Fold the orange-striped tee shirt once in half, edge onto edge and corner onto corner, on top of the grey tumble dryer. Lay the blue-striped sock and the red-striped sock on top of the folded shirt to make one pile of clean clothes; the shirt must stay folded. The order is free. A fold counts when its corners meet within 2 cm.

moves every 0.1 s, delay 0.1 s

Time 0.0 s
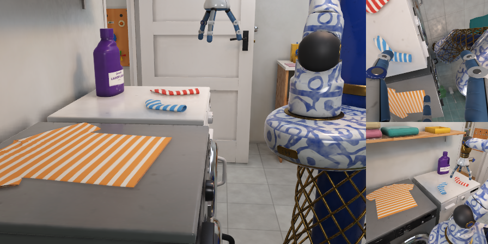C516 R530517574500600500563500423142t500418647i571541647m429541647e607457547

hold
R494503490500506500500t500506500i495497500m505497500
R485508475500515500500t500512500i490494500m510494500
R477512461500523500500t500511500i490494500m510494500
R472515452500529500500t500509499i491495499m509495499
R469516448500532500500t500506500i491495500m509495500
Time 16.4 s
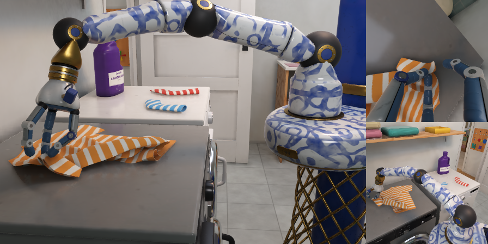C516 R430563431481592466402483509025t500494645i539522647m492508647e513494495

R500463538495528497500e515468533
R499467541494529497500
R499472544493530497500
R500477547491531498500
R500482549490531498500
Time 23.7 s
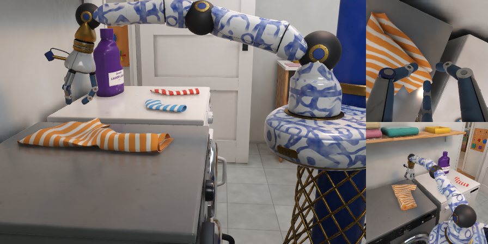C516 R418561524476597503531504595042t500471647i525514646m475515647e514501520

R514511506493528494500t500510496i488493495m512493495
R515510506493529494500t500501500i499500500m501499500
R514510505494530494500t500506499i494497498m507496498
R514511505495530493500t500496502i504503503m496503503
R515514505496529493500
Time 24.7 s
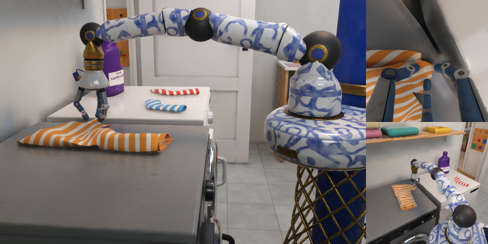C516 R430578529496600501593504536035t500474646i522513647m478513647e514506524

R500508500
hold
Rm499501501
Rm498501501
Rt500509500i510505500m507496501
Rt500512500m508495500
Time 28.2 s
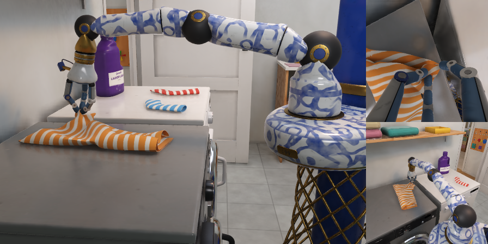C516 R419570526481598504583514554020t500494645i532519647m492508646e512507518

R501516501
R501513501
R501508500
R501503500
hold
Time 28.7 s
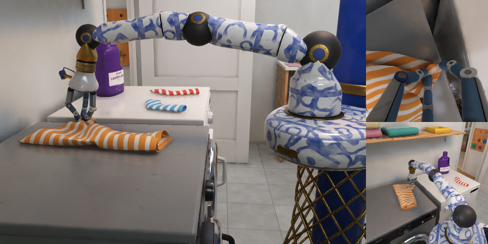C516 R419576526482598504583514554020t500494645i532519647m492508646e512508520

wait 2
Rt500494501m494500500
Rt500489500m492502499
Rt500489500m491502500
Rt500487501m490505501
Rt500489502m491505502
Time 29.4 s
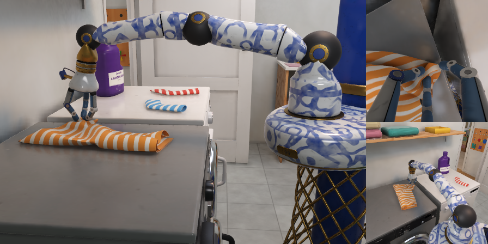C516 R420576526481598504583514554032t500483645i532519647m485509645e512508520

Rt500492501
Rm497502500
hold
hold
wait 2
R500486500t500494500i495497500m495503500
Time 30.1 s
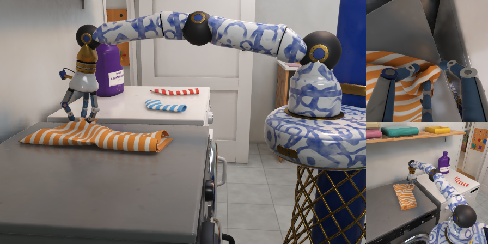C516 R420576526481598504583514554044t500474646i532519647m478513646e512508520

R502472499501498501500t500489500i501500500m490506500
R510463497502490500500t500484500i506503500m486508500e510473512
R519463495503480497500t500483500i512507500m484509500
R525470494504474496500
R528479492504470495500
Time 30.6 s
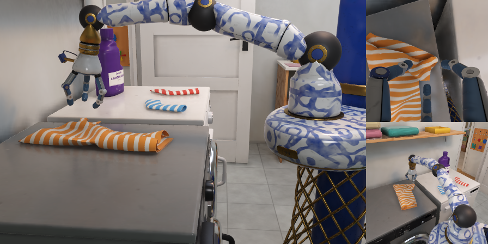C516 R426560524482598504567509574075t500454647i540523647m461523647e518494526

R530485492504469494500
R529488492503469494500
R530489492503468494500
R530489492502468494500
R529490492501469494500
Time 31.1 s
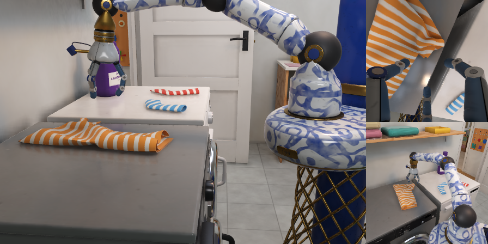C516 R442553520490599503516499599081t500452646i542524647m458524646e528482533

R529490492501468494500
R529489491501468495500
R529489491500469495500
R528490492500470495500
R525491493499472495500
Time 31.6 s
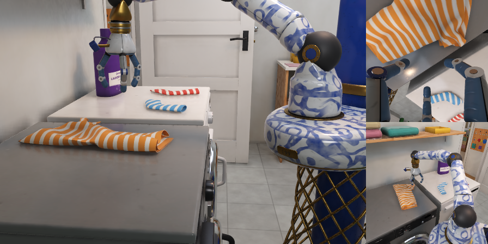C516 R457547515497600501459498591081t500452646i542524647m458524646e536476539

R516494496499482496500
R506498499
hold
hold
hold
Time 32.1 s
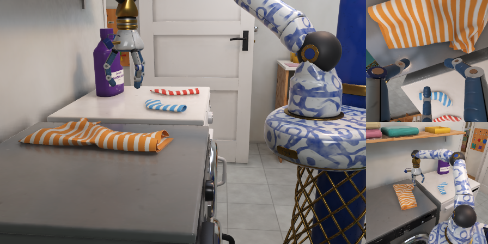C516 R461546514500600500446500584081t500452646i542524647m458524646e538475540

hold
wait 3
R503501515500503500500
R506501532500507500500
R508500547500510500500
R509501555500511500500
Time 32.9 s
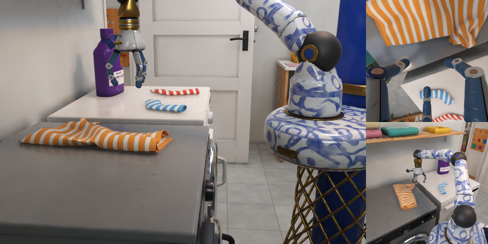C516 R463546523500600500451500587081t500452646i542524647m458524646e542475545

R510506561500513500500
R510512562500513500500
R509518559501512500500
R508522554501511500500
R508524548501510500500
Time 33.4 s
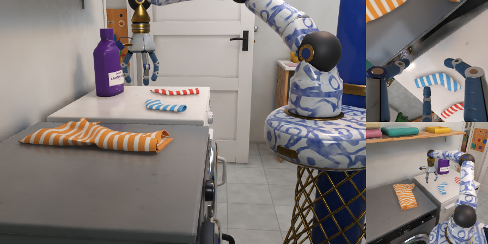C516 R468552555500600500472500596081t500452646i542524647m458524646e549480555

R507525543500509500500
R506522536500508500500
R505519531501507500500
R504516525501505501500
R503513519501504501500
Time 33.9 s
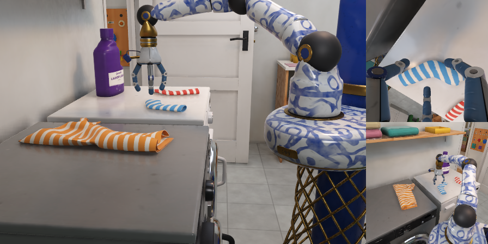C516 R471564575501600499487501599081t500452646i542524647m458524646e550488561

R502507511
hold
hold
hold
R501505500t500505500i496498500m504497500
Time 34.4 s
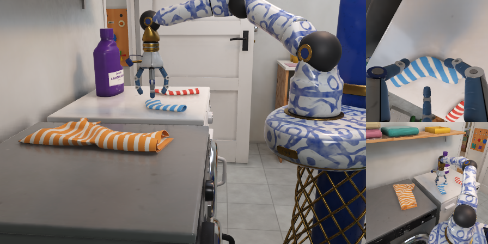C516 R472567579500600500489500599081t500452646i542524647m458524646e550489562

R501512501
R502515502t500505500i496498500m504497500
R502515502t500505500i495497500m504498500
R502514501t500505500m504498500
R501515501t500505500i495497500m504498500
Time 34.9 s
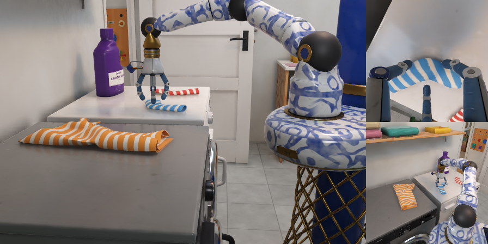C516 R473574580500600500489500599067t500459647i536521647m463521646e550492563

R501515501t500505500i495497500m504498500
R501513501t500505500i495497500m504498500
R501508501t500505500i495497500m504498500
Rt500505500i495497500m504498500
Rt500505500i495497499m504498500
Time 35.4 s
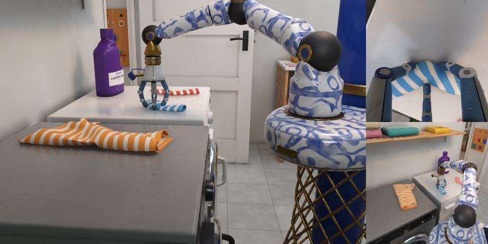C516 R473579580500600500489500599053t500467647i529517647m468518646e550494564

Rt500505500i495497499m504498500
Rt500505500i495497500m504498500
Rt500505500
Rt500505500i496498500m504498500
Rt500505500i495497500
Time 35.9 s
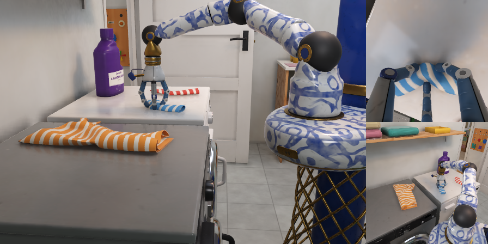C516 R473579580500600500489500599041t500474647i523513647m472516646e550494564

Rt500505500i495497500m503498501
Rt500505500i495497500m503498501
Rt500505500i495497500m503498501
Rt500505500i495497500m504498500
Rt500505500i495497500m505498500
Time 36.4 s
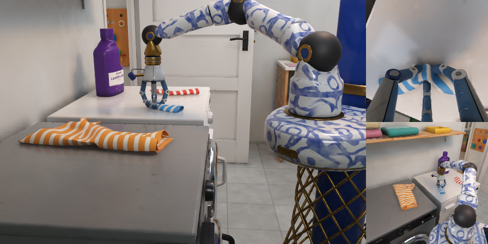C516 R473579580500600500489500599028t500481647i517510647m476514647e550494564

Rt500506500i494497500m505498500
Rt500506500i494497499m504498500
Rt500506500i494496499m504497500
Rt500506500i494496499m505497500
Rt500507499i494496499
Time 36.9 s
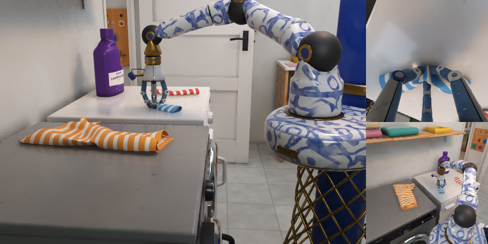C516 R473579580500600500489500599019t500488648i513508648m479512647e550494564

Rt500504498i496497498m503499499
Rt500514493i483490490m516491493
Rt500523486i471483479m527484484
Rt500529481i465479470m534481476
Ri466480472m528484480
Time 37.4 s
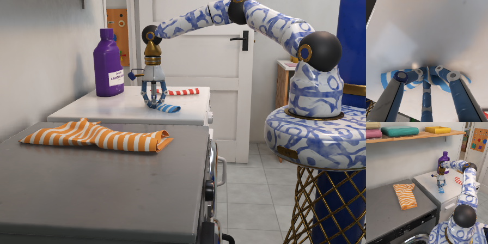C516 R473579580500600500489500599007t500491647i510506647m487507644e550494564

hold
R500500500t500526482
R499489497500501499500
R498474494m525486481
R497456489500502500500
R496445485
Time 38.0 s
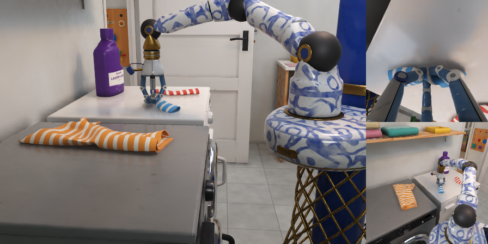C516 R472569578500600500491500600007t500491647i510506647m488507644e550489562

R493440477500504500500
R490443467500506500500
R485454454499507499500
R482468443499509499500
R479482436500510499500
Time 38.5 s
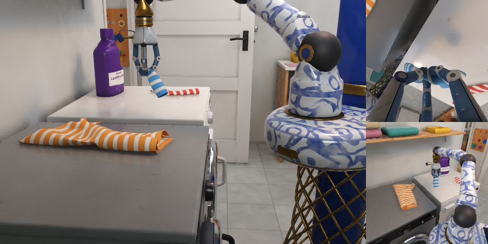C516 R466542558500600500503500600007t500491647i511506647m488507644e547476550

R479492434500511500500
R478497432499511500500
R478499433499511500500
R475500434500511501500
R471501436500511503500
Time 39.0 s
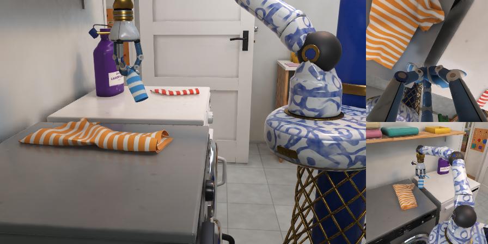C516 R454540522500600500523500597007t500491647i511505647m489507644e534475535

R465504443499511505500
R460507453499510507500
R457509466499508508500
R457510477499506510500
R462510486499505510500
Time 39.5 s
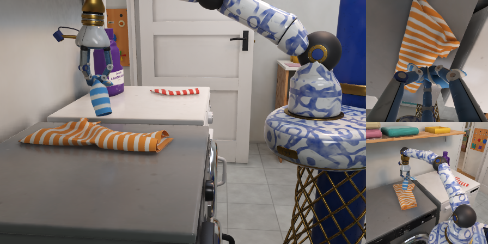C516 R433544499489599500539505592007t500491647i511505647m489508643e519485517

R468508491499504508500
R480505495500502505500
hold
R499499502
R500499501500500501500
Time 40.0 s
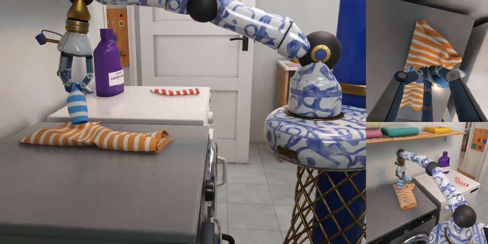C516 R424546496482598500542508591007t500491647i512505647m490508643e515491510

hold
hold
hold
hold
hold
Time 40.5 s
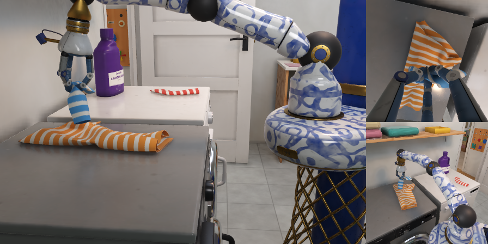C516 R424546496481598500541508591007t500491647i512505647m490508643e515491511

hold
hold
hold
hold
hold
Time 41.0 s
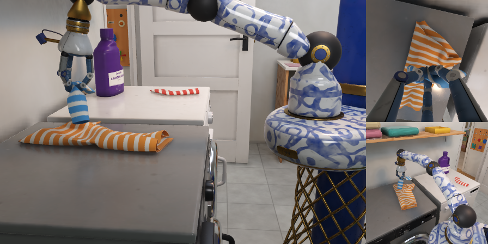C516 R424546496481598500541508591007t500491647i512505647m490508643e515491511

hold
hold
hold
hold
hold
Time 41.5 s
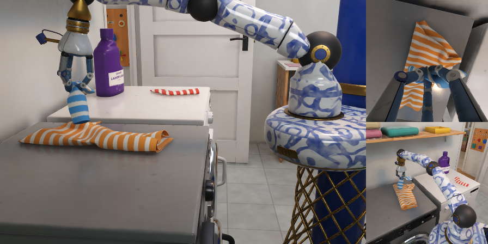C516 R424546496481598500541508591007t500491647i512505647m490508643e515491511

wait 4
R502513504499505498500
R502527506498509496500
R492532504498510500500
R481530499498509506500
R476529496499508510500
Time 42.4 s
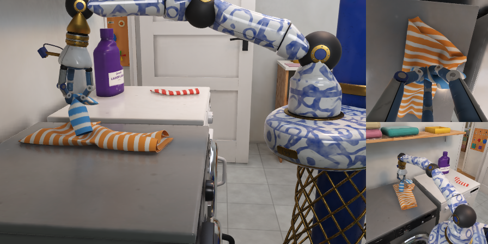C516 R421558497480598500553511584007t500491647i512505647m490508643e513497511

R475528495499506511500
R479526494499504509500
R484524494499503507500
R488520496499502506500
R493516498
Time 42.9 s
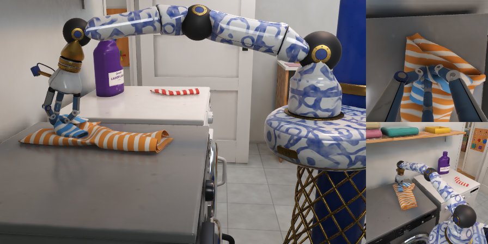C516 R410572495467594500557520580007t500491647i512504647m491508643e511505510

R497508500500500502500
R499503500
hold
hold
hold
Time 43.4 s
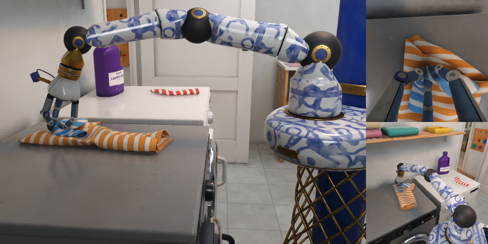C516 R410574495466594500557521580007t500491647i512504647m491508643e511505510

hold
Rt500510493i480491487m502496500
Rt500491498i506506499m488504503
Rm488504503
Rt500489499i506506499m489505502
Rt500485501i508506499m489506501
Rt500483502i509506500m489506501
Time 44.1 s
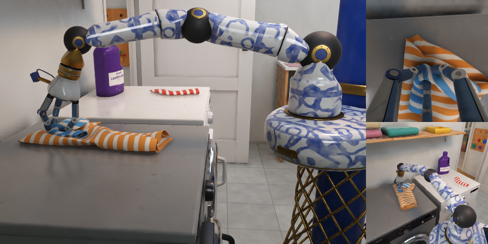C516 R410574495466594500557521580031t500478645i519511646m477513646e511505510

Rt500485501i510506500m490505500
Ri511506501
Rm496502500
hold
hold
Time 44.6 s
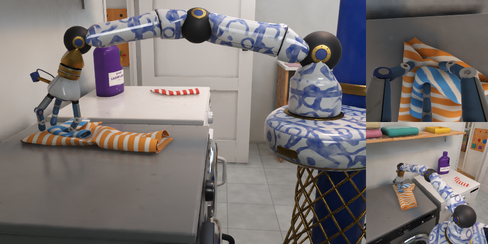C516 R410574495466594500557521580057t500463646i532518647m469517646e511505510

hold
R502486500t500502500i497499499m502499500
R506471499500499499500t500505499i493496498m506497499
R516460496502493497500t500501500i498499500m501500500
R524458491505486494500i501501501m498501501
R532466487507478491500m496502501
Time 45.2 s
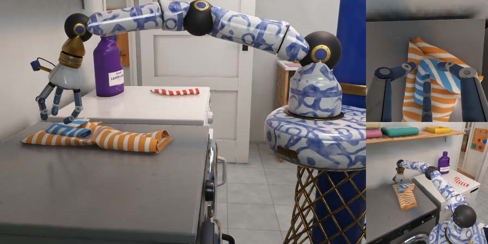C516 R414562493468595500551518584050t500466646i529517646m472516646e514495512

R536479484508471489500
R538489483507468488500
R538494483506467488500
R538498482505467489500
R538500482504467490500
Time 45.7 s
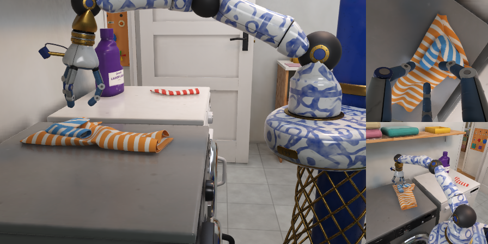C516 R434553485486599500502500600055t500464646i531518647m469518646e519486515

R538503483503466491500
R539504484502466493500
R540507484501466494500e510488511
R540509484500466495500
R540511484500465497500
